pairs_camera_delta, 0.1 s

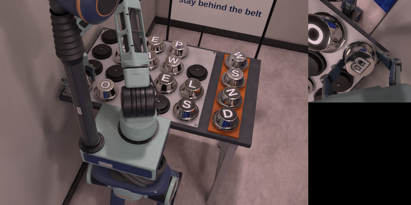R -343 -87 1497, -2 64 77, -81 44 -39, 115. Base. Camera 1127, 3 -64 -77

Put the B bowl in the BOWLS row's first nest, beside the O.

position x=+0 y=+1 z=+1 grip=+10 | base forward=+0 left=+0 turn_left=+0.0
